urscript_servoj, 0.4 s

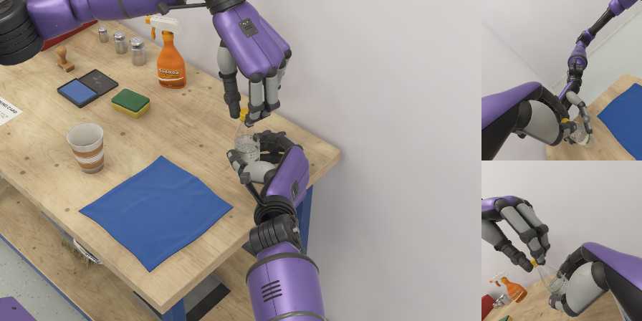R joints 56 51 -62 107 37 -18 108, 862 -132 998, 19 94 -29, 98 -19 5, 51, tips 28 41 218, 37 119 219, 7 118 220, -21 115 212, -48 115 191. L joints 103 -4 -78 36 117 -82 -56, 865 -124 1118, -1 -1 -100, 13 99 -1, 8, tips 49 -66 216, 42 -107 220, 10 -94 216, -18 -75 98, -39 -74 89. Torso joints 402. Camera -6 -927 2129, 51 49 -71, 68 -73 -1
servoj([0.9855, 0.8865, -1.0780, 1.8728, 0.6389, -0.3170, 1.8890]) # right
rq_move(177) # right
set_thumb([0.028, 0.041, 0.218]) # right
set_index([0.037, 0.119, 0.219]) # right
set_middle([0.007, 0.118, 0.220]) # right
set_ring([-0.021, 0.115, 0.212]) # right
set_little([-0.048, 0.115, 0.191]) # right
servoj([1.7945, -0.0654, -1.3607, 0.6271, 2.0413, -1.4367, -0.9758]) # left
rq_move(242) # left
set_thumb([0.049, -0.066, 0.216]) # left
set_index([0.042, -0.107, 0.220]) # left
set_middle([0.010, -0.094, 0.216]) # left
set_ring([-0.018, -0.075, 0.098]) # left
set_little([-0.039, -0.074, 0.089]) # left
set_torso([0.402])

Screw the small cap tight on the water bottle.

servoj([1.0169, 0.8938, -1.1181, 1.8613, 0.6847, -0.3000, 1.8715]) # right
rq_move(200) # right
set_thumb([0.030, 0.088, 0.204]) # right
set_index([0.035, 0.096, 0.213]) # right
set_middle([0.008, 0.103, 0.215]) # right
set_ring([-0.021, 0.112, 0.211]) # right
set_little([-0.048, 0.116, 0.191]) # right
servoj([1.7993, -0.0825, -1.3641, 0.5992, 2.0383, -1.4602, -1.0059]) # left
rq_move(255) # left
set_thumb([0.032, -0.103, 0.201]) # left
set_index([0.037, -0.080, 0.211]) # left
set_middle([0.010, -0.083, 0.209]) # left
set_ring([-0.018, -0.076, 0.097]) # left
set_little([-0.038, -0.074, 0.089]) # left
set_torso([0.404])
